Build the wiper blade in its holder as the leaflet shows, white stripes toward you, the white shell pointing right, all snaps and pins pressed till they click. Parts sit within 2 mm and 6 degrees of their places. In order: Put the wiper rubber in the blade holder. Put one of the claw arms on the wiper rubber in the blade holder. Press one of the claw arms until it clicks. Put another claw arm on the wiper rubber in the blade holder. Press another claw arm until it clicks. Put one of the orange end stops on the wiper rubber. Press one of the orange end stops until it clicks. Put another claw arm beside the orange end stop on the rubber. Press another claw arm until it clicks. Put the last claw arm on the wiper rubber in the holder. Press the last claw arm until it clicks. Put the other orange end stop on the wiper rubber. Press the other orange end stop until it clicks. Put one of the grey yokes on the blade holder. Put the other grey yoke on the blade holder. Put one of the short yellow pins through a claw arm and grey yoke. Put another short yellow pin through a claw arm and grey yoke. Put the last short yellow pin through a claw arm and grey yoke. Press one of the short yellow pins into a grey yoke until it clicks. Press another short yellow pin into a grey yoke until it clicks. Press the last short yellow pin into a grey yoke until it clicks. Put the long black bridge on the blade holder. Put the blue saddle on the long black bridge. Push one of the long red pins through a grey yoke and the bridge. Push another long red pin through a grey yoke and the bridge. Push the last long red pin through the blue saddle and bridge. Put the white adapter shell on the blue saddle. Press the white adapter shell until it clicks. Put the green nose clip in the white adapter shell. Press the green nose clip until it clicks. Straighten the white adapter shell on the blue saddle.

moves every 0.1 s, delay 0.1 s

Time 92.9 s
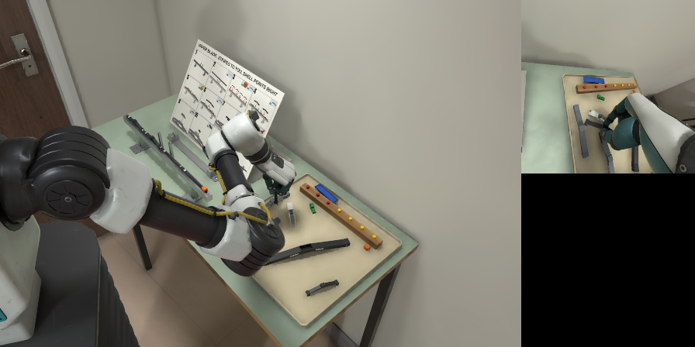C544 R510708452488599502599512493000t516538624i516556625m507545563r490543556l479540552e494658371

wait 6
R499499500
hold
hold
hold
B500504497
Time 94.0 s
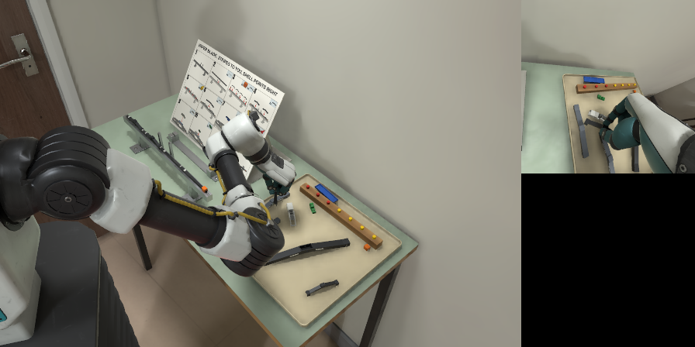C544 R510708452488599502599512493000t516538624i516556625m507545563r490543556l479540552e494658371

R499499499 B499516488
R498498499 B499531477
B499543468
B499547465
B499543468
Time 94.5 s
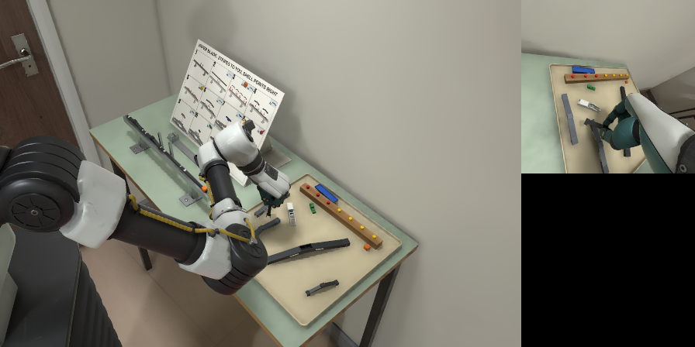C544 R504708440489599503598512486000t516538624i516556625m507545563r490543556l479540552e484659362

B500530477
B500513490
hold
hold
hold
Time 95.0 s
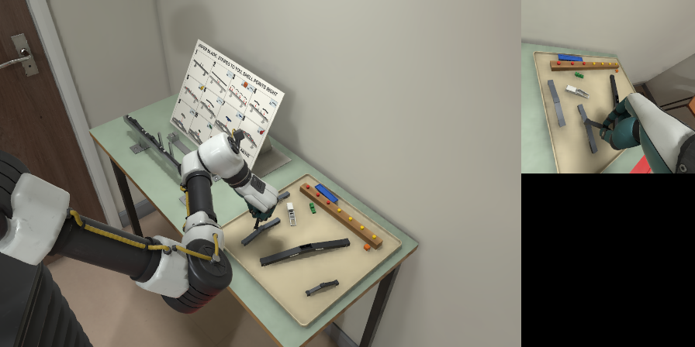C544 R499709432489599503597512480000t516538624i516556625m507545563r490543556l479540552e473658353

hold
hold
hold
hold
hold
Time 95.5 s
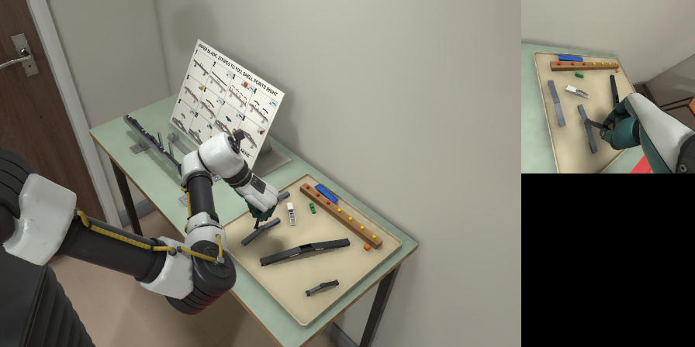C544 R498708431489599504597512481000t516538624i516556625m507545563r490543556l479540552e473658353

hold
hold
R495497502501498500500
R490495506501495499500
R479492514503488499500
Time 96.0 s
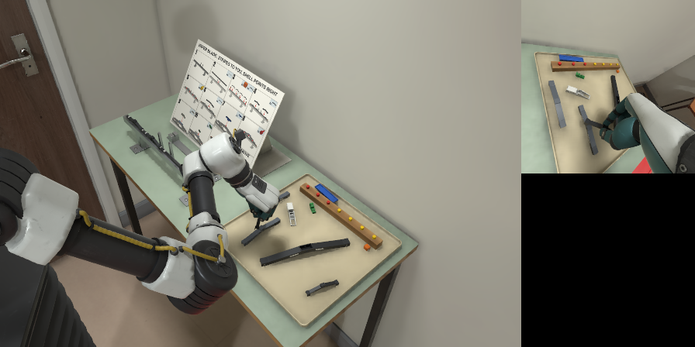C544 R499708432489599504598512482000t516538624i516556625m507545563r490543556l479540552e473658353

R469489522505482498500
R459486530506477498500
R452485536507475498500
R448485539507474498500
R447486540507474498500
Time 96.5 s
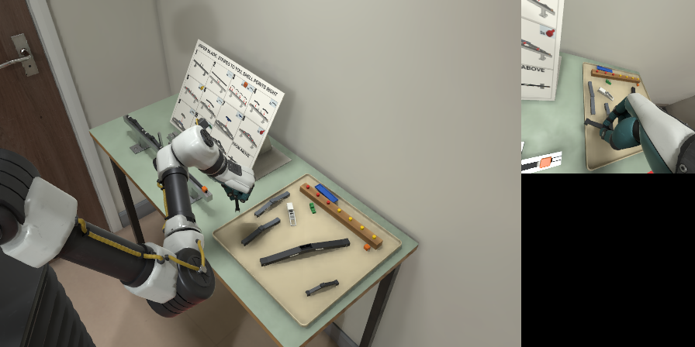C544 R481703445489599509598509516000t516538624i516556625m507545563r490543556l479540552e463667356

R448488539507474498500
R451492536507475498500
R458497531507477498500
R466502525506480499500
R478504515504487499500
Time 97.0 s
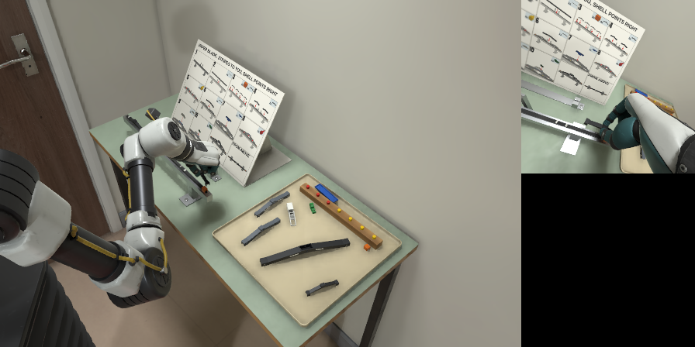C544 R458699463488598515583502555000t516538624i516556625m507545563r490543556l479540552e442676365

R488505507502492500500
R495502502
hold
R499499500
hold
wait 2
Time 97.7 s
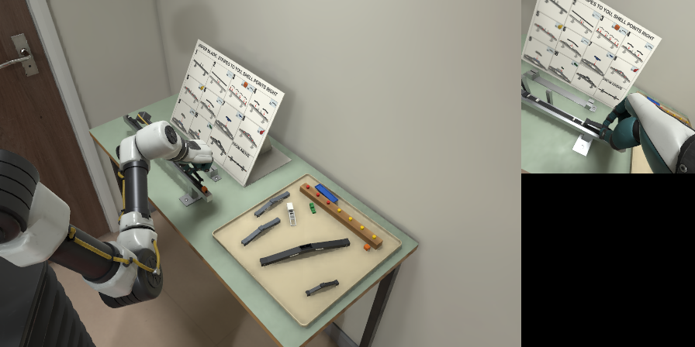C544 R454701466487598516577500564000t516538624i516556625m507545563r490543556l479540552e438677365

R498501499502500498500
R497504498503501496500
R496507497504501495500
R497507497504501495500
R498505498
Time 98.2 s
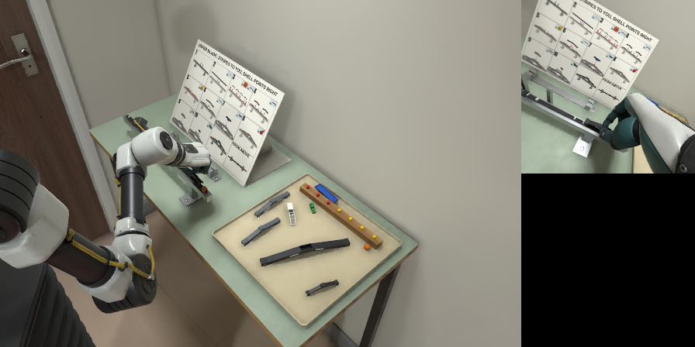C544 R454704466492598520578494563000t516538624i516556625m507545563r490543556l479540552e435679363

R499503500
R500502501
R501502501
R500503500
R499503499
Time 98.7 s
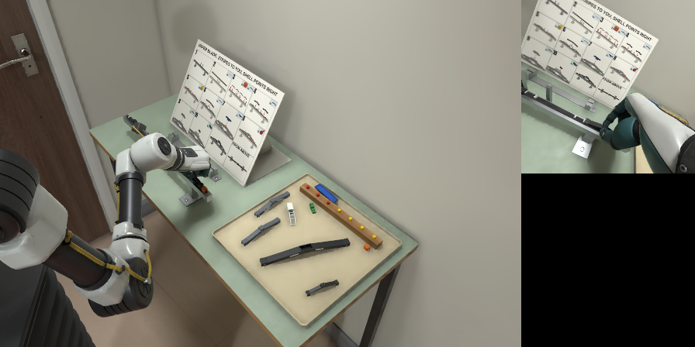C544 R454706466493597521578492562000t516538624i516556625m507545563r490543556l479540552e434679362

hold
R499500499
hold
hold
Rt501505498i501495498l500500501
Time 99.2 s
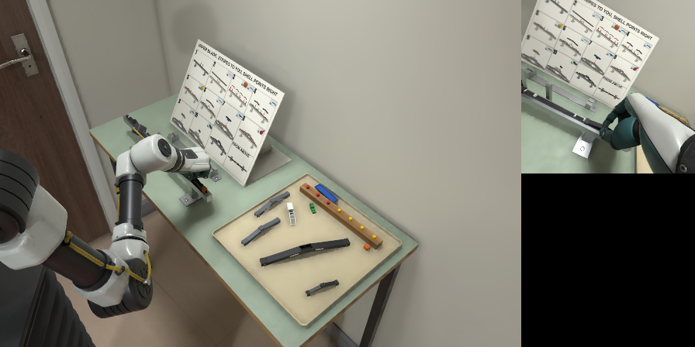C544 R454707466493597521578492562000t516538624i516556625m507545563r490543556l479540552e434679362

Rt499500500i500500501l500500501
Rt500498500i500502500l501500500
Rt500496500i499504499l500500499
hold
hold
Rt500498500m500500502r500498503l501499502
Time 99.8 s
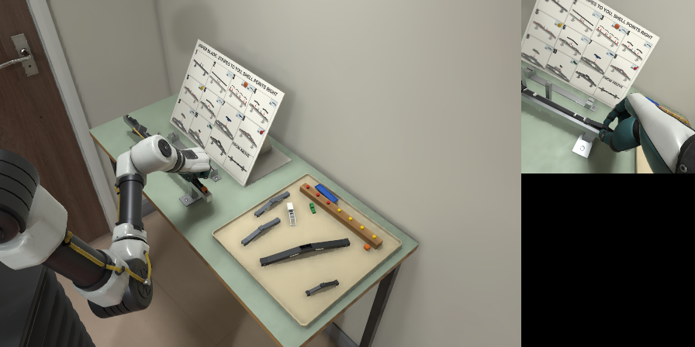C544 R454707466493598521578492562003t516534624i516560625m507545562r490543556l478540552e434680361

Rt499498501i500501501m500499507r500498506l501499505
R499497500m500499505
R499495500t499499500m500498505
R499491500m500498504r500500502l500500502
R500486500r500500502
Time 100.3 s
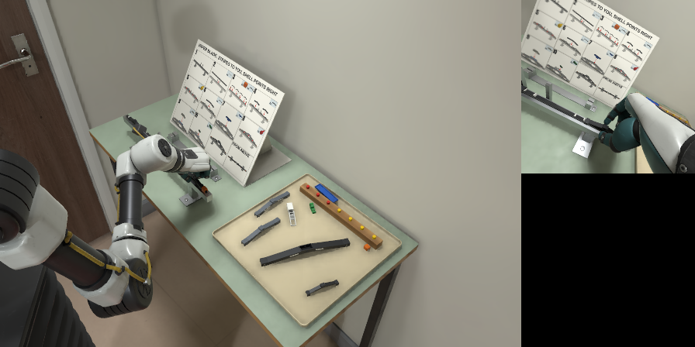C544 R454707466493597521578492562006t515532625i516562626m507543568r490541562l479539557e434679362

R502486502r500500502l500500502
R506489506m499501502r500500502
R507495507r500500502
R505500505
R502504502m500501501
